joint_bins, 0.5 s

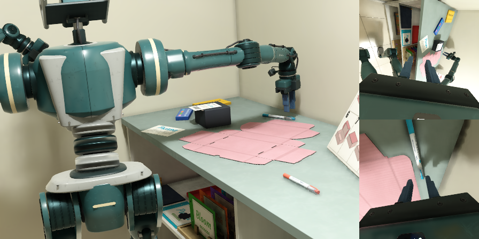R joints 61 93 -75 47 100 -76 -80, 253 -781 856, 4 -6 -100, 55 -83 7, 33. L joints 119 52 -104 108 138 -58 47, 424 85 1084, 1 -71 -71, 0 -71 71, 32. Torso joints 331. Base. Camera -1515 64 1338, 94 -21 -25, -24 -97 -8

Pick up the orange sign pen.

139 185 122 224 126 124 168 78 128 128 128 128 128 128 128 73 127 128 128 128
